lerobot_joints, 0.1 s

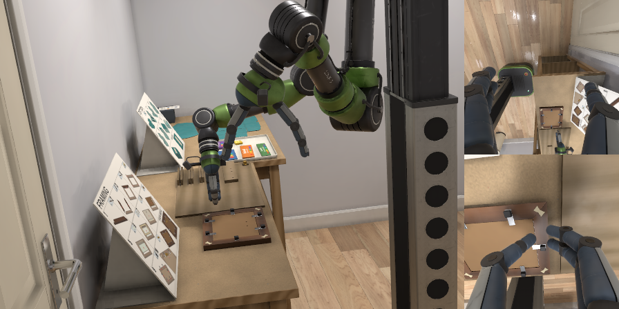R joints 0 3 76 40 -82 82, 469 -154 870, 0 -1 -100, 1 -100 1, 15, tips 0 -17 145, 12 15 146, -12 15 147. L joints 54 6 129 37 -108 137, 358 497 1192, 2 2 -100, 99 -14 2, 126, tips 0 75 145, 12 -74 147, -12 -74 147. Torso joints 828. Base. Camera 451 1565 1502, -3 -96 -28, -99 6 -11
{"right_j1.pos": 0.2, "right_j2.pos": 3.4, "right_j3.pos": 75.6, "right_j4.pos": 39.8, "right_j5.pos": -82.0, "right_j6.pos": 82.0, "right_grip.pos": 12, "right_thumb_x.pos": 0.0, "right_thumb_y.pos": -16.7, "right_thumb_z.pos": 145.4, "right_index_x.pos": 11.5, "right_index_y.pos": 15.2, "right_index_z.pos": 146.4, "right_middle_x.pos": -11.5, "right_middle_y.pos": 15.2, "right_middle_z.pos": 147.1, "left_j1.pos": 54.4, "left_j2.pos": 5.8, "left_j3.pos": 128.9, "left_j4.pos": 37.2, "left_j5.pos": -107.7, "left_j6.pos": 137.4, "left_grip.pos": 100, "left_thumb_x.pos": 0.0, "left_thumb_y.pos": 75.2, "left_thumb_z.pos": 145.4, "left_index_x.pos": 11.5, "left_index_y.pos": -74.1, "left_index_z.pos": 146.5, "left_middle_x.pos": -11.5, "left_middle_y.pos": -74.1, "left_middle_z.pos": 146.5, "t1.pos": 827.8, "forward.pos": 0.0, "left.pos": 0.0, "turn_left.pos": 0.0}

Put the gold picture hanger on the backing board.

{"right_j1.pos": 8.6, "right_j2.pos": -0.5, "right_j3.pos": 80.0, "right_j4.pos": 39.5, "right_j5.pos": -80.6, "right_j6.pos": 84.4, "right_grip.pos": 12, "right_thumb_x.pos": 0.0, "right_thumb_y.pos": -16.7, "right_thumb_z.pos": 145.4, "right_index_x.pos": 11.5, "right_index_y.pos": 15.5, "right_index_z.pos": 147.0, "right_middle_x.pos": -11.5, "right_middle_y.pos": 15.3, "right_middle_z.pos": 147.0, "left_j1.pos": 54.4, "left_j2.pos": 5.8, "left_j3.pos": 128.9, "left_j4.pos": 37.1, "left_j5.pos": -107.6, "left_j6.pos": 137.4, "left_grip.pos": 100, "left_thumb_x.pos": 0.0, "left_thumb_y.pos": 75.2, "left_thumb_z.pos": 145.4, "left_index_x.pos": 11.5, "left_index_y.pos": -74.1, "left_index_z.pos": 146.5, "left_middle_x.pos": -11.5, "left_middle_y.pos": -74.1, "left_middle_z.pos": 146.5, "t1.pos": 827.8, "forward.pos": 0.0, "left.pos": 0.0, "turn_left.pos": 0.0}
